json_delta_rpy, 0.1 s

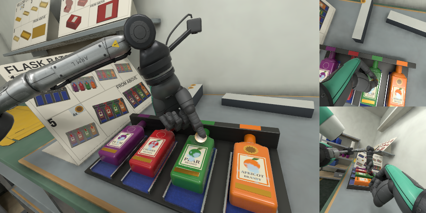R 444 -163 130, -18 70 -69, 33 71 62, 0, tips 21 44 80, 17 47 124, 6 44 75, -10 40 67, -22 39 60. L 503 119 79, -29 -61 -74, -65 -44 62, 0, tips 15 -35 125, 17 -49 125, 6 -44 68, -10 -42 60, -21 -40 55. Base. Head 29 7. Camera 244 44 273, 77 47 -42, 45 -88 -17

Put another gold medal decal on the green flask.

{"left": {"grip": 0.15, "thumb": {"thumb_x": -0.1, "thumb_y": -1.1, "thumb_z": -0.1}, "index": {"index_x": 0.7, "index_y": 0.6, "index_z": -1.6}, "middle": {"middle_x": 0.0, "middle_y": 0.0, "middle_z": 1.2}, "ring": {"ring_x": 0.0, "ring_y": 1.0, "ring_z": 0.2}, "little": {"little_x": -0.1, "little_y": 1.0, "little_z": 1.2}}}
